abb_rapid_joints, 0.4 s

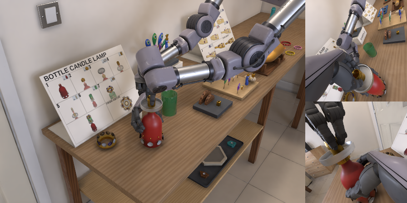R joints 33 -13 35 65 -49 -26, 561 92 90, -22 84 -50, 97 25 0, 73, tips 15 4 125, 25 91 126, 5 93 126, -15 90 122, -37 88 109. L joints 41 2 49 -143 99 78, 562 95 206, 1 0 -100, 24 97 1, 26, tips 15 -26 124, 22 -67 125, 5 -67 125, -12 -41 57, -27 -39 52. Torso joints 548. Base. Camera 851 900 742, -29 -79 -54, -94 35 -1
T_ROB_R: MoveAbsJ [33.2,-12.9,35.4,64.6,-48.5,-26.2], vmax, fine, tool0;
T_ROB_R: g_MoveTo 73.1;
T_ROB_R: Set_thumb [15.0,3.8,125.0];
T_ROB_R: Set_index [24.5,91.3,126.0];
T_ROB_R: Set_middle [5.0,92.5,125.5];
T_ROB_R: Set_ring [-14.6,90.1,121.9];
T_ROB_R: Set_little [-36.6,87.6,109.1];
T_ROB_L: MoveAbsJ [41.3,2.0,49.2,-142.7,99.1,78.0], vmax, fine, tool0;
T_ROB_L: g_MoveTo 25.7;
T_ROB_L: Set_thumb [15.3,-26.3,124.2];
T_ROB_L: Set_index [22.3,-67.2,125.2];
T_ROB_L: Set_middle [5.0,-66.8,124.8];
T_ROB_L: Set_ring [-11.6,-41.5,56.9];
T_ROB_L: Set_little [-27.4,-38.7,52.0];
Set_torso [547.9];
Set_base [0.0,0.0,0.0];

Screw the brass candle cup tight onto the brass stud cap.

T_ROB_R: MoveAbsJ [33.4,-12.8,35.2,64.6,-48.6,-26.2], vmax, fine, tool0;
T_ROB_R: g_MoveTo 58.1;
T_ROB_R: Set_thumb [16.5,32.8,123.0];
T_ROB_R: Set_index [26.5,76.3,125.9];
T_ROB_R: Set_middle [4.0,82.5,125.5];
T_ROB_R: Set_ring [-16.7,85.2,121.9];
T_ROB_R: Set_little [-36.8,87.6,109.1];
T_ROB_L: MoveAbsJ [24.1,2.2,79.1,-148.7,80.4,127.6], vmax, fine, tool0;
T_ROB_L: g_MoveTo 23.7;
T_ROB_L: Set_thumb [14.9,-28.2,124.2];
T_ROB_L: Set_index [22.4,-65.2,125.3];
T_ROB_L: Set_middle [5.0,-66.6,124.8];
T_ROB_L: Set_ring [-11.6,-40.5,65.9];
T_ROB_L: Set_little [-27.4,-37.7,60.0];
